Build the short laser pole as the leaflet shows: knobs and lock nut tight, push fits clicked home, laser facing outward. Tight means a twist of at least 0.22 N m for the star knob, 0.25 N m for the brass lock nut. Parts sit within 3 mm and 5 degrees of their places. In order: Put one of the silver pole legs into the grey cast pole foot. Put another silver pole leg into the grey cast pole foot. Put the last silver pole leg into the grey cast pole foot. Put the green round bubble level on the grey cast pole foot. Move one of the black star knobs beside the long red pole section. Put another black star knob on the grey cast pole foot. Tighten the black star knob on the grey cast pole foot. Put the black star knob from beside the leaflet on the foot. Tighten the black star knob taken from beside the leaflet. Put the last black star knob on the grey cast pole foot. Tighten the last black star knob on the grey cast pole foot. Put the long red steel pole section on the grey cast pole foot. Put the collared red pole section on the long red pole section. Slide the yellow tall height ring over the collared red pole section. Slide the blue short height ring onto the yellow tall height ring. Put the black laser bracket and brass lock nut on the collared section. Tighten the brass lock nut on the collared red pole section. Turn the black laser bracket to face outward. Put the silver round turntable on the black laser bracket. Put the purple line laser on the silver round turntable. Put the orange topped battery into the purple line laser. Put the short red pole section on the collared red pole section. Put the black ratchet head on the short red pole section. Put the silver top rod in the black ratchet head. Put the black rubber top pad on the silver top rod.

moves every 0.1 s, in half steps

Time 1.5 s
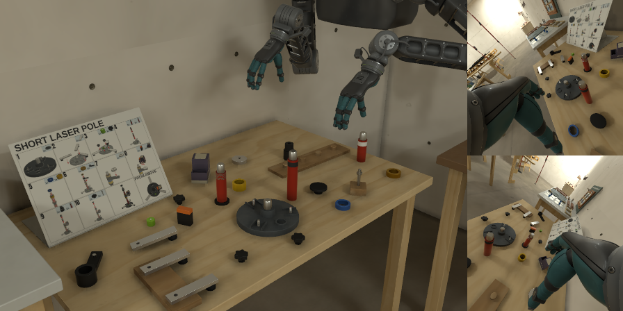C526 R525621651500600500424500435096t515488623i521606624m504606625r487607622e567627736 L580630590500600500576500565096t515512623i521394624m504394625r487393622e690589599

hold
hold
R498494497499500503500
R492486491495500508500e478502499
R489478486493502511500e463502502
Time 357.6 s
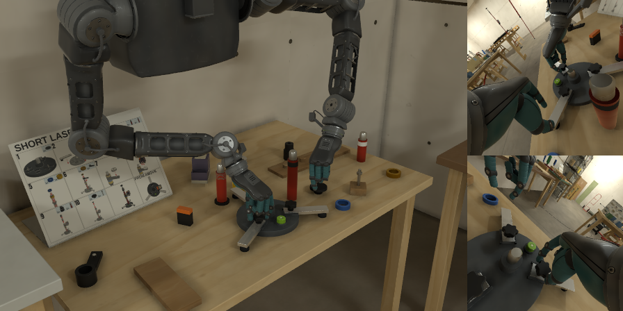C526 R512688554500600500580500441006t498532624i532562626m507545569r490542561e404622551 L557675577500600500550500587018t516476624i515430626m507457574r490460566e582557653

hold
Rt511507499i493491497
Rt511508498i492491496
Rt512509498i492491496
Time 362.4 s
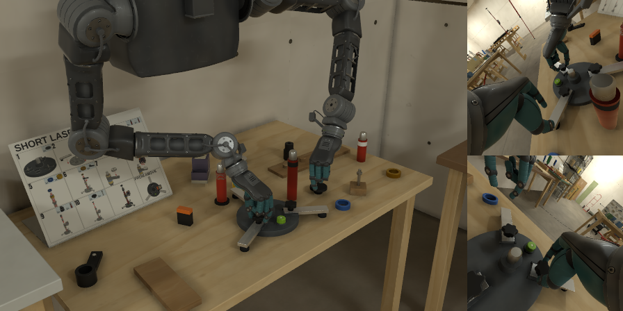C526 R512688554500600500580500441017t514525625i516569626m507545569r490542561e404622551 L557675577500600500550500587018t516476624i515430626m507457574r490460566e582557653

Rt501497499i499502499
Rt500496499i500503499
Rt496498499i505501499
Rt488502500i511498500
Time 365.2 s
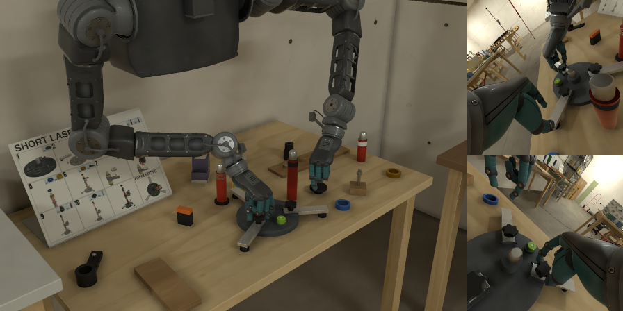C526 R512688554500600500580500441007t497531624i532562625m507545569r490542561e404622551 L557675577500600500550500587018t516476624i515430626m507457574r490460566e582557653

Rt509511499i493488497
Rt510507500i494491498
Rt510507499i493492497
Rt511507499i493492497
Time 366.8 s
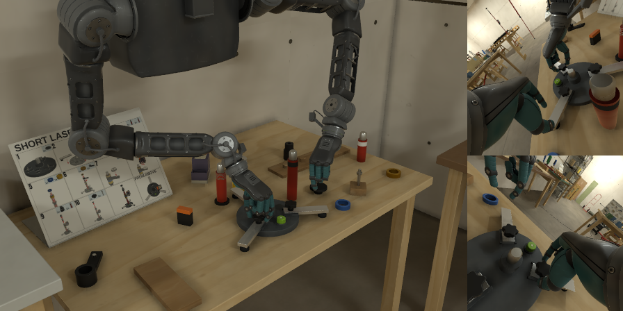C526 R512688554500600500580500441021t508522624i521571626m507545569r490542561e404622551 L557675577500600500550500587018t516476624i515430626m507457574r490460566e582557653

Rt488509500i512492500
Rt496509500i504491500
Rt504511499i496490498
Rt509512499i493488497
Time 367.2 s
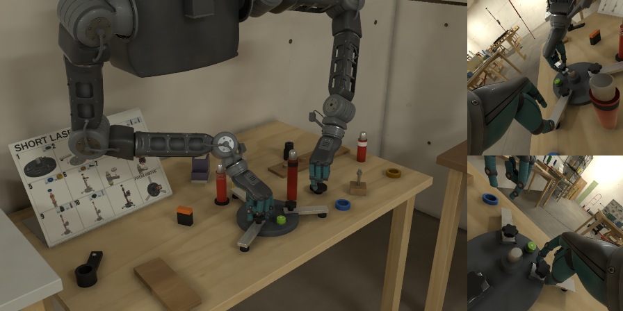C526 R512688554500600500580500441005t498533624i532561626m507545569r490542561e404622551 L557675577500600500550500587018t516476624i515430626m507457574r490460566e582557653

Rt510507500i494491498
Rt510506500i495492498
Rt511506499i494492497
Rt511506499i493493497
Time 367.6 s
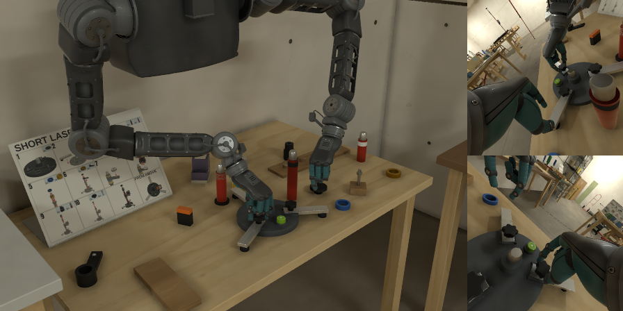C526 R512688554500600500580500441007t501531624i529562626m507545569r490542561e404622551 L557675577500600500550500587018t516476624i515430626m507457574r490460566e582557653

Rt512507498i492493496
Rt512508498i492492497
Rt512509497i493491497
R500500500t511510497i494490497
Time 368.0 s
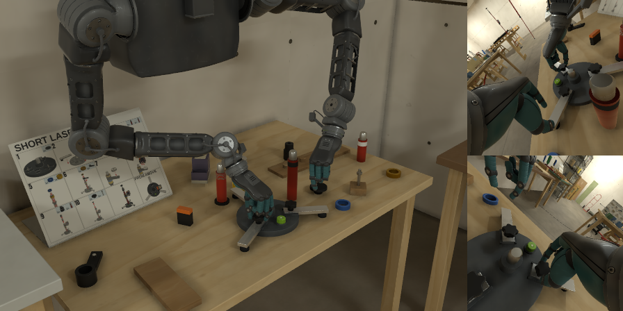C526 R512688554500600500580500441014t508527624i520566626m507545569r490542561e404622551 L557675577500600500550500587018t516476624i515430626m507457574r490460566e582557653

Rt510512497
Rt505500500i497501500
Rt503498500i499504500
Rt501496500i499504500
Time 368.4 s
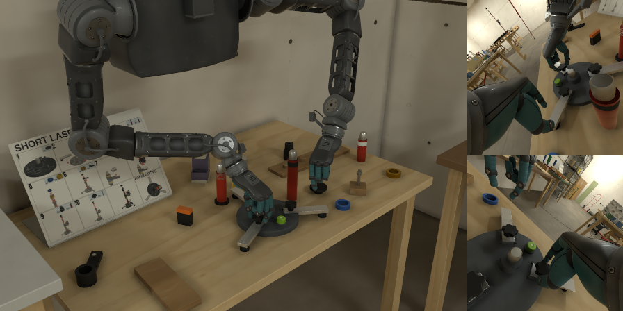C526 R512688554500600500580500441018t514524625i515569626m507545569r490542561e404622551 L557675577500600500550500587018t516476624i515430626m507457574r490460566e582557653

Rt497498500i503503500
Rt490501500i510499500
Rt484505500i515495500
Rt485508499i515492499
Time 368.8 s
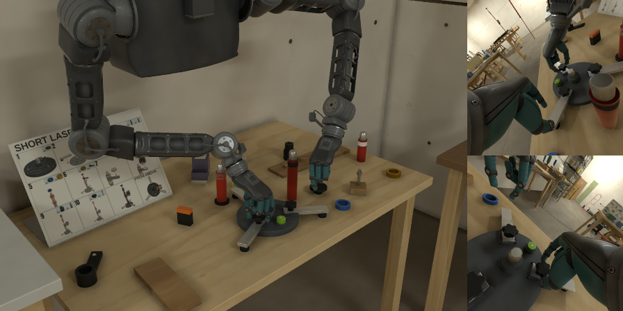C526 R512688554500600500580500441019t505523625i525570626m507545569r490542561e404622551 L557675577500600500550500587018t516476624i515430626m507457574r490460566e582557653

Rt492509499i507492499
Rt502510500i499491499
Rt508511499i494489498
Rt509511499i493489497
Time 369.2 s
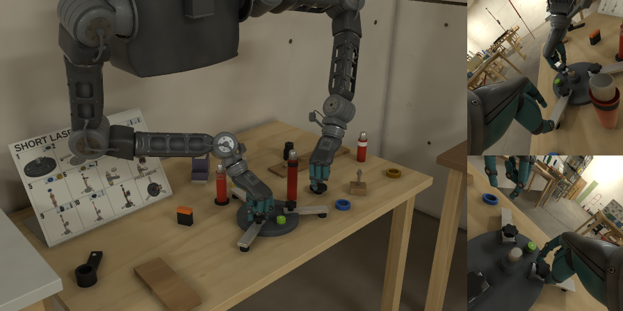C526 R512688554500600500580500441005t498533624i531561625m507545569r490542561e404622551 L557675577500600500550500587018t516476624i515430626m507457574r490460566e582557653

Rt510507500i495492498
Rt510506500i494492498
Rt511506499i493493497
Rt512506498i493492497
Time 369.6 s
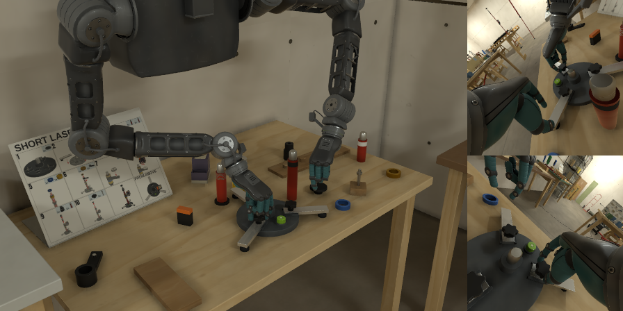C526 R512688554500600500580500441008t501531624i528563626m507545569r490542561e404622551 L557675577500600500550500587018t516476624i515430626m507457574r490460566e582557653

Rt513507498i493492497
Rt513509498i493491497
Rt512510497i493491497
Rt510511497i494490497
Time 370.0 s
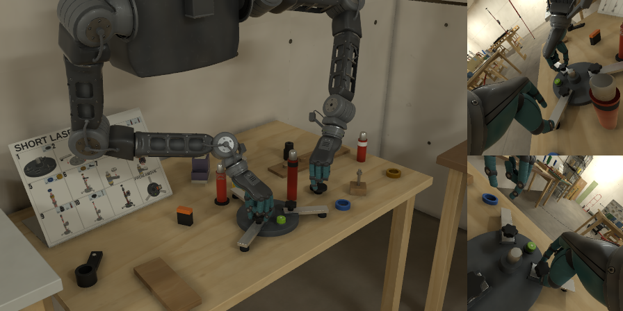C526 R512688554500600500580500441014t510526625i519566626m507545569r490542561e404622551 L557675577500600500550500587018t516476624i515430626m507457574r490460566e582557653

Rt509512497
Rt503499500i498502500
Rt501496500i499505500
Rt499496500i502504500
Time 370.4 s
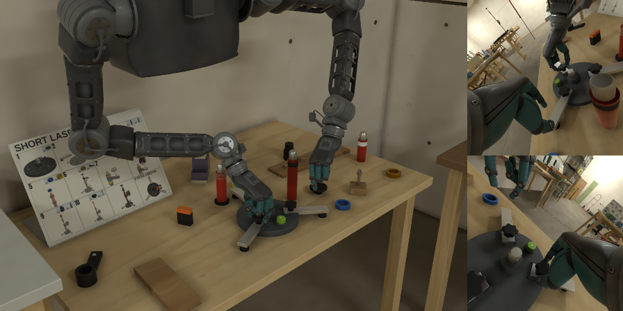C526 R512688554500600500580500441018t514524625i515569626m507545569r490542561e404622551 L557675577500600500550500587018t516476624i515430626m507457574r490460566e582557653

Rt493499500i508502500
Rt486503500i513497500
Rt484508499i515493499
Rt489509499i510492499
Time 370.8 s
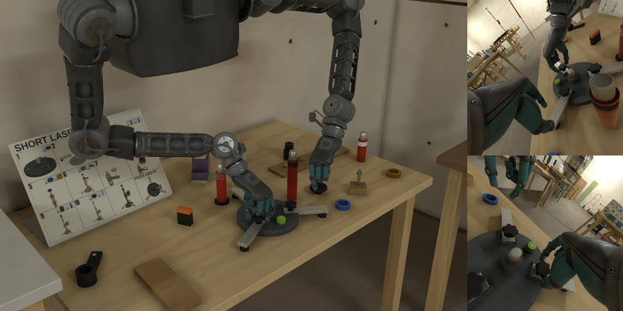C526 R512688554500600500580500441017t501525625i528568626m507545569r490542561e404622551 L557675577500600500550500587018t516476624i515430626m507457574r490460566e582557653

Rt498510499i503491499
Rt506511500i496489499
Rt509511500i493488498
Rt510507500i494491498
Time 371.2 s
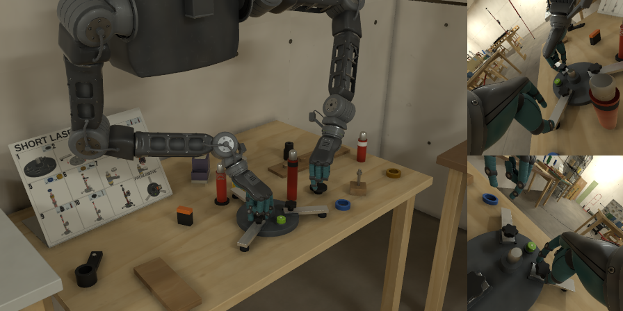C526 R512688554500600500580500441005t498533624i531560626m507545569r490542561e404622551 L557675577500600500550500587018t516476624i515430626m507457574r490460566e582557653

Ri494492497
Rt511506499i493493497
Rt512507499i493493497
Rt512507498i492492497
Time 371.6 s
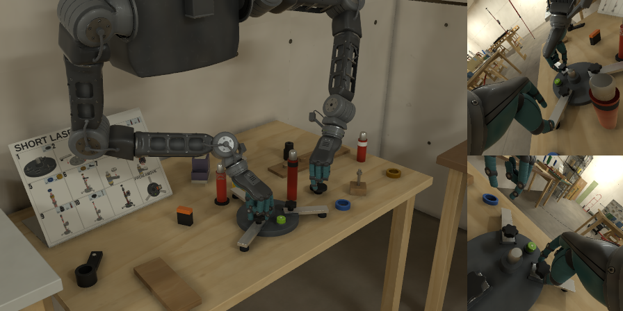C526 R512688554500600500581500441009t502530624i527564626m507545569r490542561e404622551 L557675577500600500550500587018t516476624i515430626m507457574r490460566e582557653

Rt513508498i493491497
Rt513509497i493491496
Rt512511497i494490497
Rt511512497
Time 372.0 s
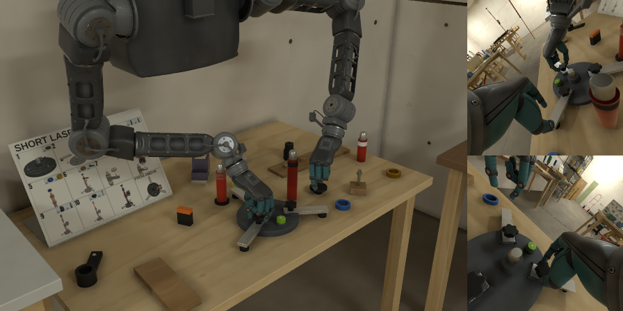C526 R512688554500600500581500441015t509526624i518567626m507545569r490542561e404622551 L557675577500600500550500587018t516476624i515430626m507457574r490460566e582557653

R500500500500502500500t506499500i496501500
Rt505496500i498504500
Rt505496500i500505500
Rt498498500i505502500
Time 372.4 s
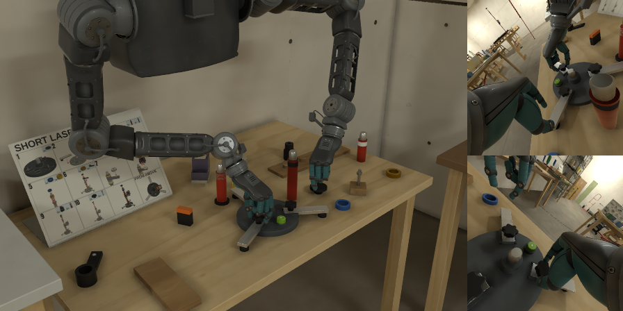C526 R512688554500600500580500440020t514522624i515571626m507545569r490542561e404622551 L557675577500600500550500587018t516476624i515430626m507457574r490460566e582557653

R500500500t489502500i511498500
Rt484506500i515494500
Rt485509500i513492500
Rt494509500i506492499
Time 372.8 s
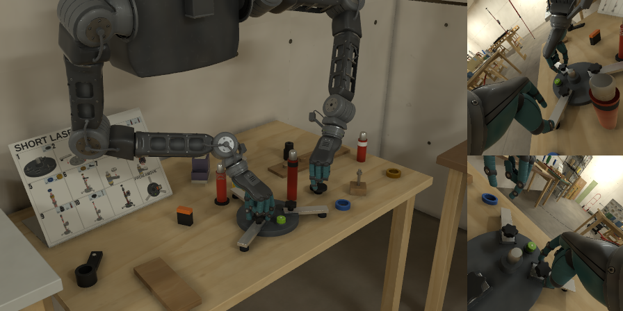C526 R512688554500600500580500440014t498526625i531566626m507545569r490542561e404622551 L557675577500600500550500587018t516476624i515430626m507457574r490460566e582557653

Rt504511499i498490498
Rt509512499i493488497
Rt511509500
Rt511508500i493490497
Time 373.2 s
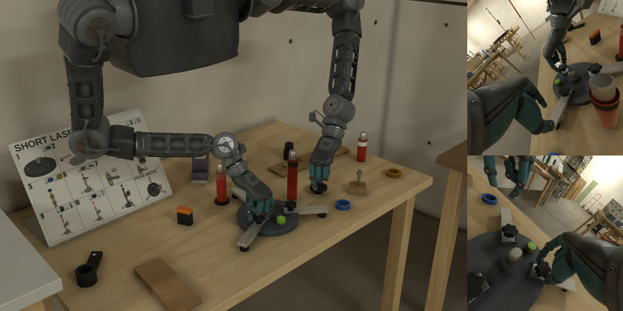C526 R512688554500600500580500440008t497531624i531563626m507545569r490542561e404622551 L557675577500600500550500587018t516476624i515430626m507457574r490460566e582557653

Rt512508499i493490497
Rt513508499i493491497
Rt514508498i493491496
Rt515508498i492491496
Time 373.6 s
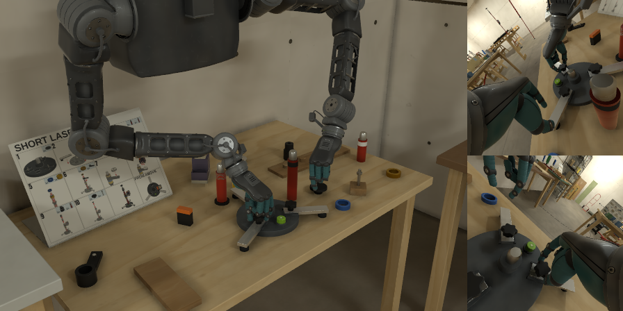C526 R512688553500600500580500440010t500530624i526564626m507545569r490542561e404622551 L557675577500600500550500587018t516476624i515430626m507457574r490460566e582557653

Rt516509498i492491497
Rt516509498i493491497
Rt516509498i495490497
Rt512509498
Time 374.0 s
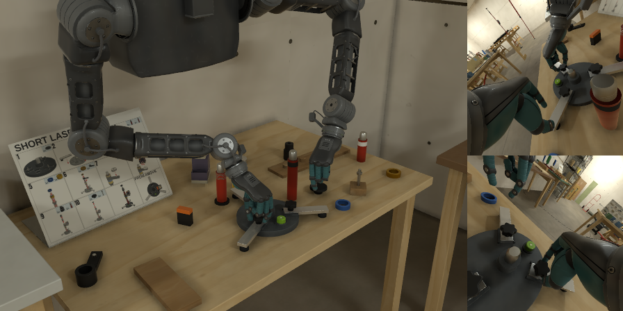C526 R512688553500600499580499441012t504528623i517566626m507545569r490542561e404622550 L557675577500600500550500587018t516476624i515430626m507457574r490460566e582557653

Rt511504500i498495499
Rt511497501i499503500
Rt511494501i499506500
hold
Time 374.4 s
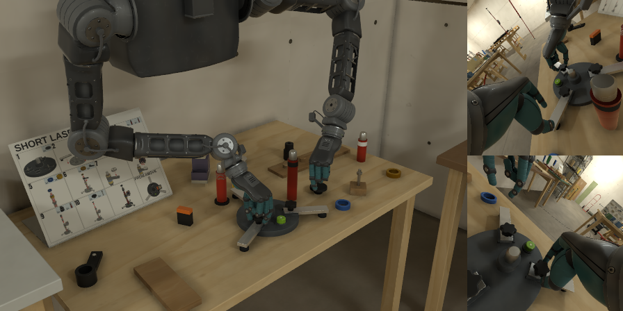C526 R512688553500600500580500441017t511525624i515569626m507545569r490542561e404622550 L557675577500600500550500587018t516476624i515430626m507457574r490460566e582557653

hold
hold
hold
hold
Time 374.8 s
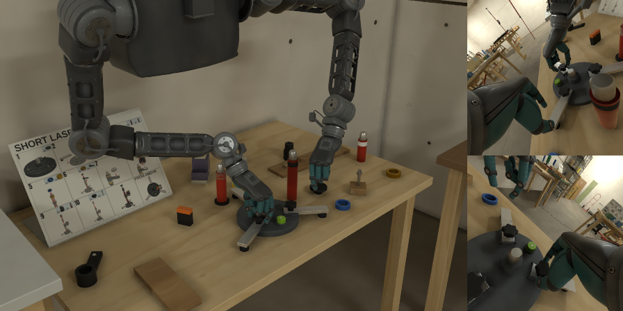C526 R512688554500600500580500440022t515522624i515572626m507545569r490542561e404622551 L557675577500600500550500587018t516476624i515430626m507457574r490460566e582557653

Rm500499504r500499503
Rr500499504
Rt500501501i500497500m500499504r500498504
Rt500504501i500494500
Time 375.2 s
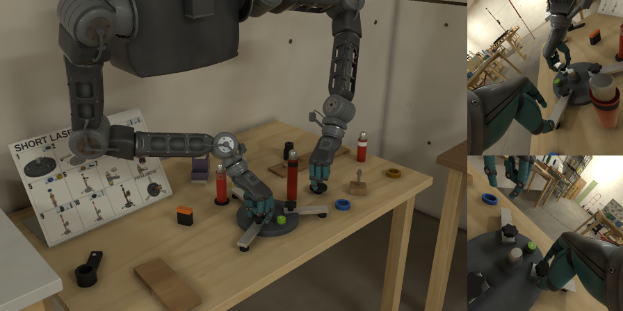C526 R512688554500600500580500440021t515522624i515572626m507543573r490541565e404622551 L557675577500600500550500587018t516476624i515430626m507457574r490460566e582557653

Ri500494500
Rt500506500i500494500
Rt501506499i501494499
Rt501513496i502487496m500500498r500501498
Rt502520494i503480493m500500497r500500497
Rt502521494i503480493m500500497r500500497
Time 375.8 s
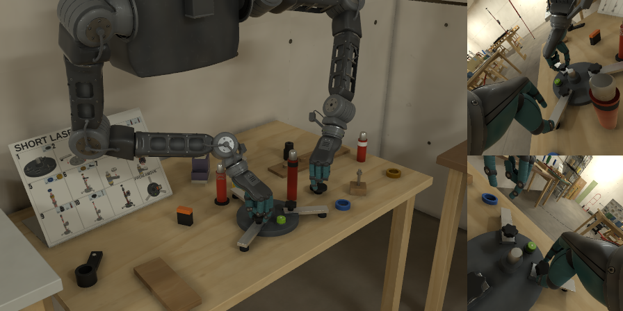C526 R512688554500600500580500440015t515525624i515567625m507543572r490541564e404622551 L557675577500600500550500587018t516476624i515430626m507457574r490460566e582557653

Rt502521494i503480493m500500497r500500497
Rm500500497r500500497
Ri503480494m500500497r500500497
Rm500500497r500501497
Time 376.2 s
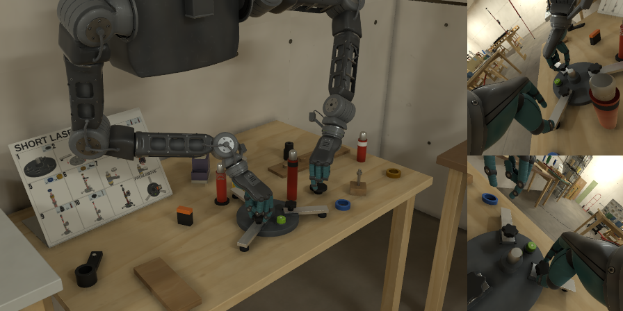C526 R512688554500600500580500440015t514525624i515567625m507543568r490540560e404622551 L557675577500600500550500587018t516476624i515430626m507457574r490460566e582557653

R500498500500506500500
R500498500500512500500m500500497r500501498
R500498500500518500500
R500498500500520500500t504521494m500501497r500501498
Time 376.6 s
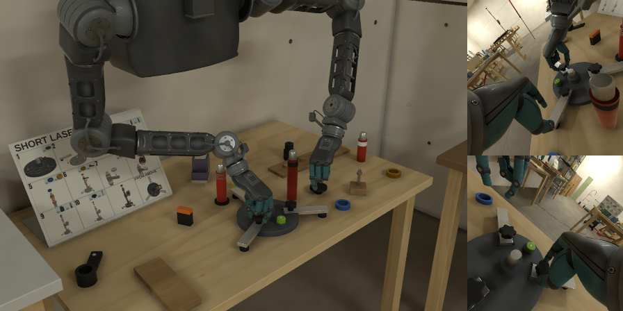C526 R512688554500600500575500434015t513525624i515567626m507543565r490542557e405622553 L557675577500600500550500587018t516476624i515430626m507457574r490460566e582557653

R498498501500518500500
R498498501500518500500
R497498499500520500500e512498509
R497498499500520500500t508521494m500501499r500501500e513502502
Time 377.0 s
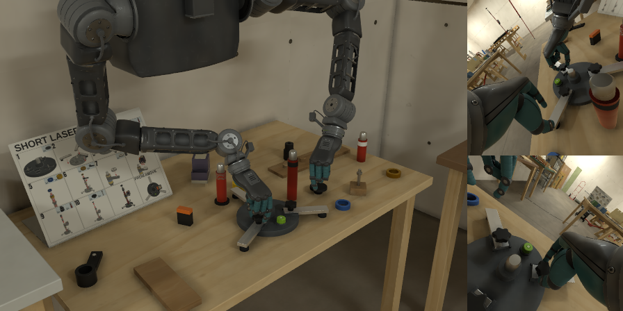C526 R513688554501600500565500424015t510526624i516567626m507544563r490542556e407621557 L557675578500600500550500587018t516476624i515430626m507457574r490460566e582557653

R497498499501516502500e512502500
R497498499501510502500e508500502
R497498499498508501500t511521494e506500501
R497498499498508501500e506500501
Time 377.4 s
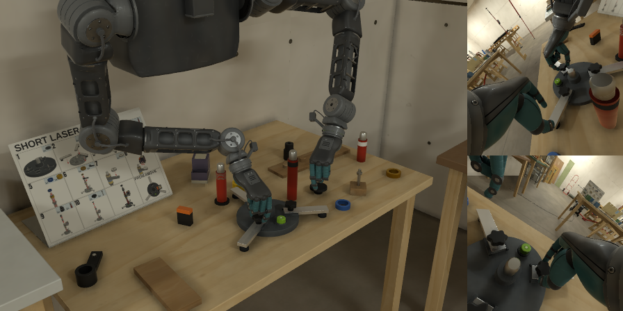C526 R512688554501600500559499419016t510526624i516567626m507545562r490543556e409621556 L557675577500600500550500587018t516476624i515430626m507457574r490460566e582557653

R497498499501508502500e506500501
R497498499500508500500e504500502
R498498501500508500500e504500502
R498498501501508502500t511521494e506500501
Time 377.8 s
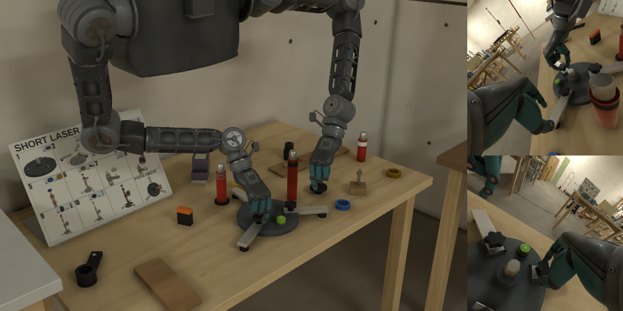C526 R512688554501600500555499417016t511526624i516567626m507545562r490543556e410621556 L557675577500600500550500587018t516476624i515430626m507457574r490460566e582557653

R497498499501508502500e506500501
R498498501500508500500t512521494e506500501
R498500501500508500500
R498500501500498500500t513521494
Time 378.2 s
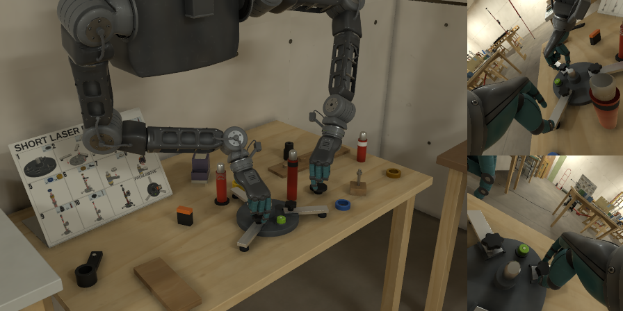C526 R512688554501600500551500414016t511525624i517567626m507545562r490543556e411621556 L557675577500600500550500587018t516476624i515430626m507457574r490460566e582557653

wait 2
Rt513522493
hold
Rt510515496i501486496
R500500500t503504499i500496499
Rt500499500i500501500
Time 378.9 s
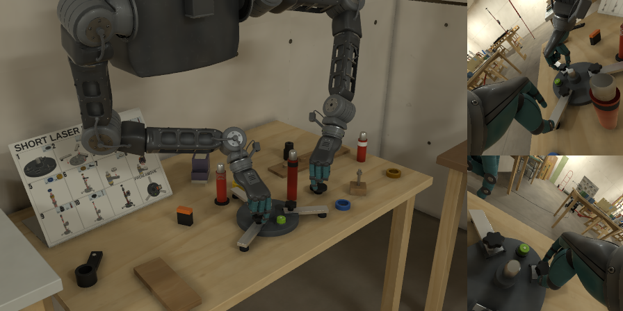C526 R512688554501600500554500416017t512525624i517568626m507545562r490543556e410622556 L557675577500600500550500587018t516476624i515430626m507457574r490460566e582557653

Rt500497500i500503500
Rt501495500i500505500m500500501
Rt502491500i499509500m500499505r500498504
Rt503494500i499507499m500499506r500497506
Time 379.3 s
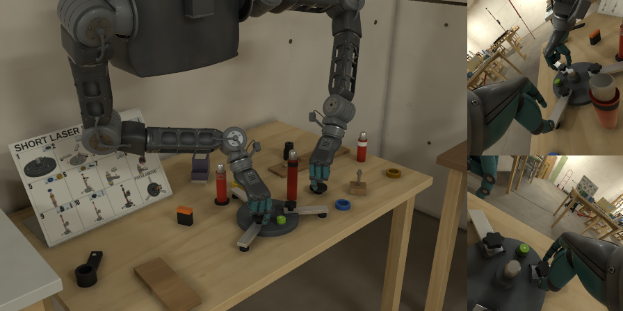C526 R512688554500600500553500415025t513519624i517574626m507545564r490543557e411622556 L557675577500600500550500587018t516476624i515430626m507457574r490460566e582557653

Rt502497500i499503499m500500506r500497507
Ri499500500m499500506r500499505
Rm499499505r500500504
Rm500499504
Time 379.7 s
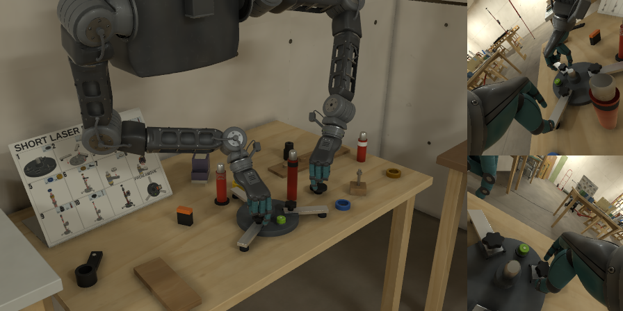C526 R512688554500600500553500415029t514516624i515577626m506544572r490540565e411622556 L557675577500600500550500587018t516476624i515430626m507457574r490460566e582557653

hold
Rm500500501
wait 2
R496476498e493502493
R487452494501502502500e483504480
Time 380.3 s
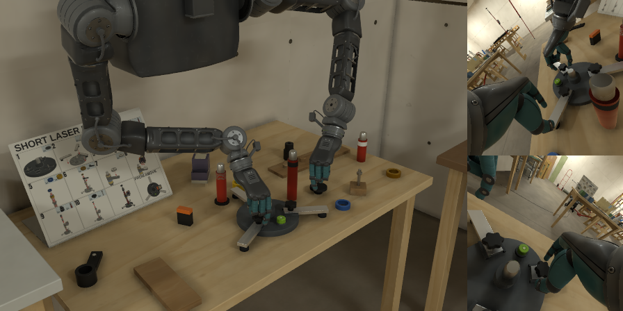C526 R512686554500600500553500415029t514516624i515577626m506543574r490540566e410622555 L557675577500600500550500587018t516476624i515430626m507457574r490460566e582557653

R465444482501506502500e464500480
R439448467500510500500e442494487
R422464459500512500500
R415482451499514503500
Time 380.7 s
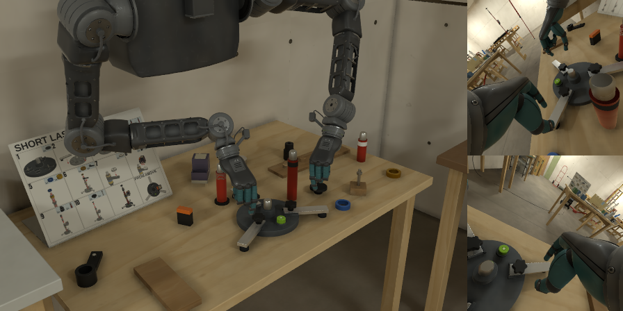C526 R500675548500600501547500412029t515516624i515577626m506543574r490540566e398621551 L557675577500600500550500587018t516476624i515430626m507457574r490460566e582557653

R413490448498516501500
R413490448500516500500
R412492449500514500500e426472468
R413496448498514501500e429468466
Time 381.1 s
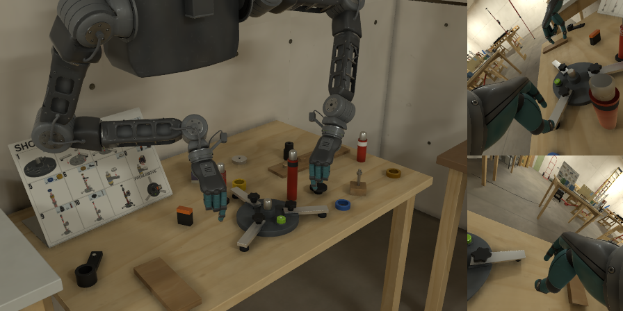C526 R481673536500600501537501407029t515516624i515577626m506543574r490540566e381615546 L557675577500600500550500587018t516476624i515430626m507457574r490460566e582557653

R412498449498516501500e429462469
R410500454500516500500e430458471
R410498457498514501500e433452469
R411498456498514501500e437448466
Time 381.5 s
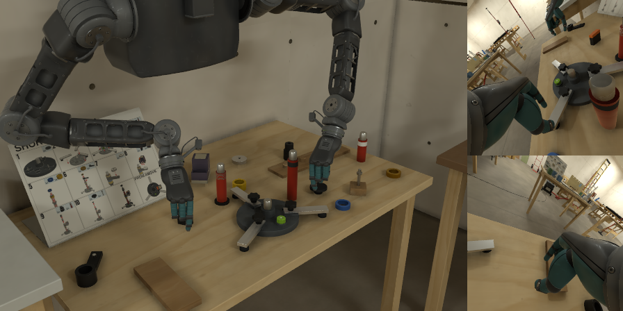C526 R462673526500600500526500404029t515516624i515577626m506543574r490540566e366606539 L557675577500600500550500587018t516476624i515430626m507457574r490460566e582557653

R411498456501516502500e441444462
R411500456501516502500e444442459
R411502456498516501500e449438456
R413502458498514501500
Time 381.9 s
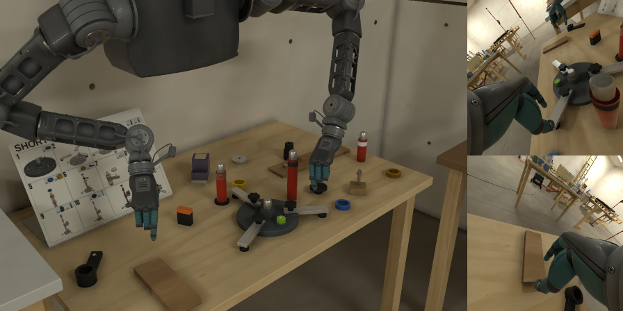C526 R442673516500600501515501401029t515516624i515577626m506543574r490540566e353592530 L557675577500600500550500587018t516476624i515430626m507457574r490460566e582557653

R429500466500510500500
R451500479500508500500e479462459
R475500490e493484469
hold
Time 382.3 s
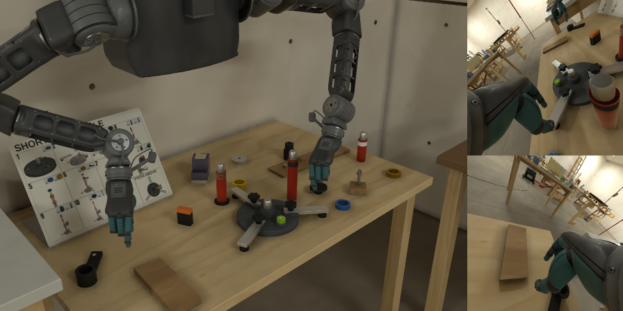C526 R431673510500600500509500400029t515516624i515577626m506543574r490540566e348583521 L557675577500600500550500587018t516476624i515430626m507457574r490460566e582557653

hold
hold
R500498500
R500490500e501492502 L500492500e500492500
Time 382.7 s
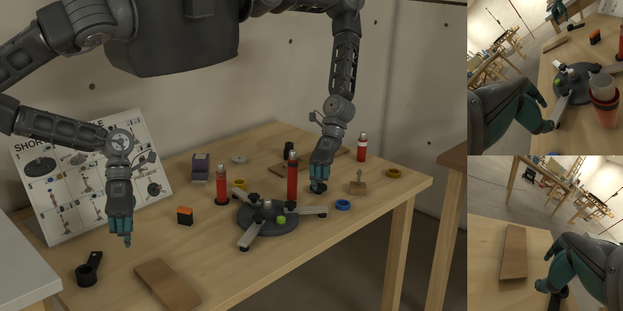C526 R431672511500600500509500400029t515516624i515577626m506543574r490540566e348583521 L557675577500600500550500587018t516476624i515430626m507457574r490460566e582557653

R500478500e501478502 L500476500e500476500
R500464500e500464500 L500462500e500462500
R500452500e499456498 L500452500e499454503
R500450500e499456498 L499452498e499454503
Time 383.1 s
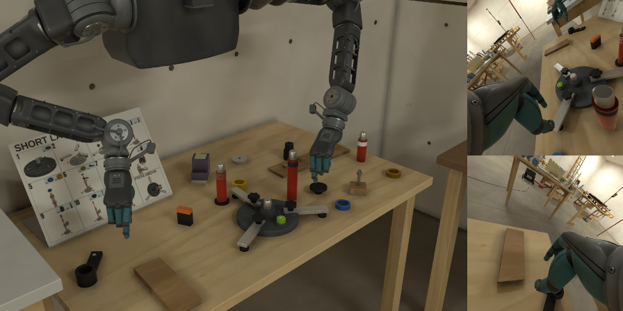C526 R431665511500600500509500400029t515516624i515577626m506543574r490540566e348576521 L557667577500600500550500587018t516476624i515430626m507457574r490460566e582550653

R500458500e500460500 L500458500e500460500
R500464500e501464502 L500462500e500462500
R500464500e501464502 L500464500e500464500
R500462500e502464499 L500464500e500464500
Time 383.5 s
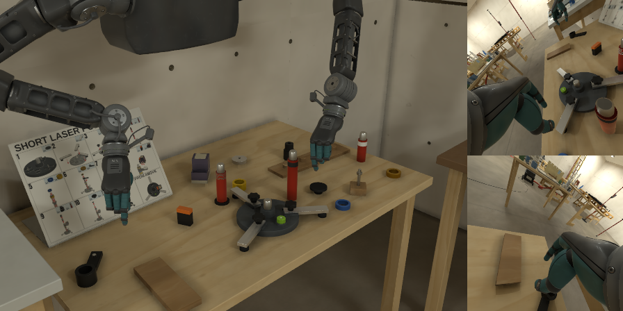C526 R431656511500600500509500400029t515516624i515577626m506543574r490540566e347568521 L557658577500600500550500587018t516476624i515430626m507457574r490460566e582541653

R499464498e502464499 L500464500e500464500
R500466500e501464502 L500464500e500464500
R500470500e502466503 L500470500e501468497
R500482500e504476502 L500482500e501478494
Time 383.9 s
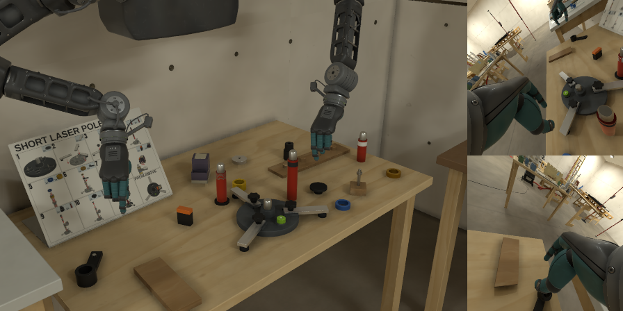C526 R431648511500600500509500400029t515516624i515577626m506543574r490540566e348560521 L557651578500600500550500587018t516476624i515430626m507457574r490460566e582533653

R500494500
hold
hold
hold
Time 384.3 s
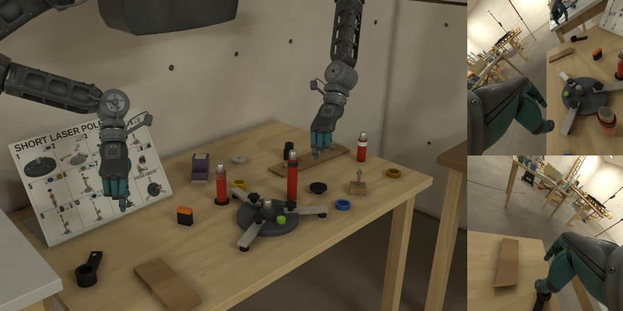C526 R431648511500600500509500400029t515516624i515577626m506543574r490540566e348558521 L557650577500600500550500587018t516476624i515430626m507457574r490460566e582532653

hold
hold
R499500498 L499500498 B500501500
R498500497 L498500497 B500502500
R495500496 L495500496 B500503500
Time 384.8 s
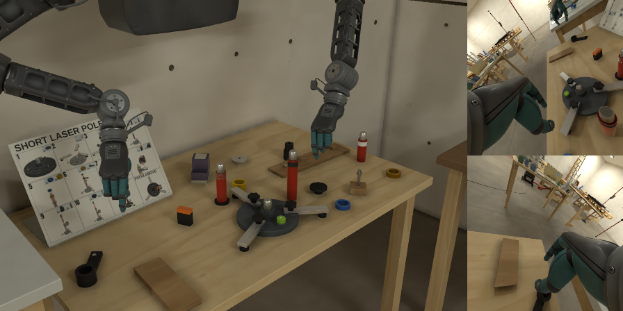C526 R431648510500600500509500400029t515516624i515577626m506543574r490540566e348558521 L557650577500600500550500587018t516476624i515430626m507457574r490460566e583533653

R494498494 L494500494 B500504500
R493498493 L491500494 B500504500
R493500493 L491498494 B499505500
R490500492 L490498492 B499506500
